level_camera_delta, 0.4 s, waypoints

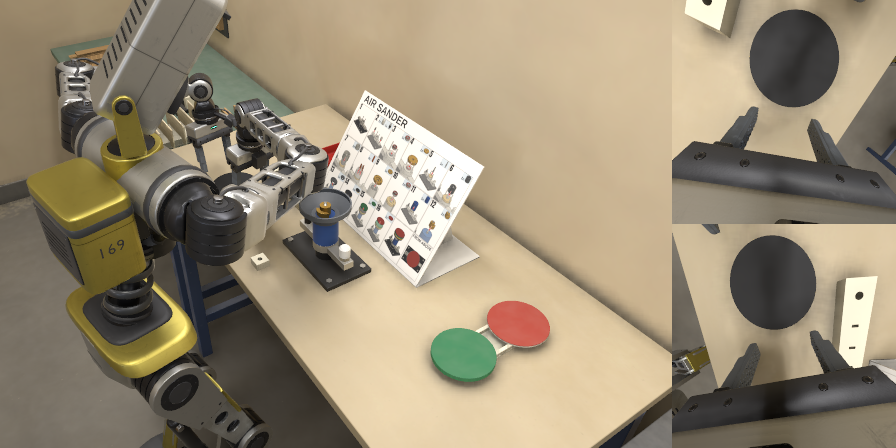R -213 869 1281, -9 99 10, 73 0 68, 71. L -318 876 1390, 10 99 -10, -72 0 -70, 70. Base. Camera 934, 0 62 79, 100 0 0

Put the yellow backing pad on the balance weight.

R501506500501497500500 L500500500 B500500500
